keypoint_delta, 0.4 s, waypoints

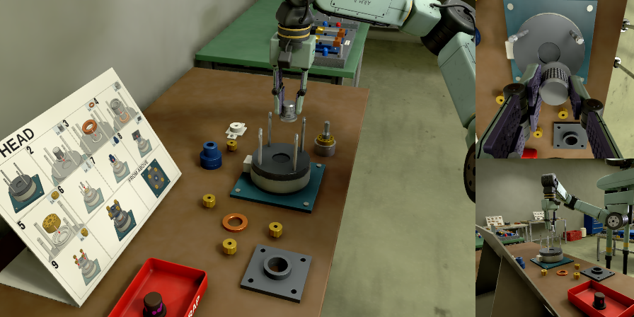R 107 432 873, 0 100 0, 95 0 -31, 28. Base. Camera 643, 0 55 84, 100 1 0

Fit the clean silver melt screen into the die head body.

R492508504507500498493500502
